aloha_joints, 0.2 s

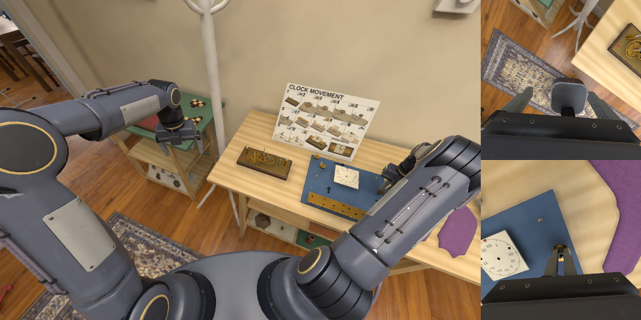R joints 49 43 -13 65 -3 57 -10, 361 -662 55, 0 1 -100, -71 -70 0, 10. L joints -16 29 -1 85 -20 72 23, 496 142 250, 0 0 -100, 0 -100 0, 110. Torso joints 505. Base. Camera 50 -11 736, 62 -7 -78, -11 -99 0
[-0.279, 0.514, -0.011, 1.491, -0.349, 1.251, 0.399, 1.00, 0.849, 0.745, -0.219, 1.132, -0.046, 0.987, -0.174, 0.09, 0.505, 0.000, 0.000, 0.000]

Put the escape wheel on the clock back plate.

[-0.279, 0.514, -0.011, 1.491, -0.349, 1.251, 0.399, 1.00, 0.848, 0.738, -0.219, 1.131, -0.047, 0.995, -0.174, 0.00, 0.505, 0.000, 0.000, 0.000]
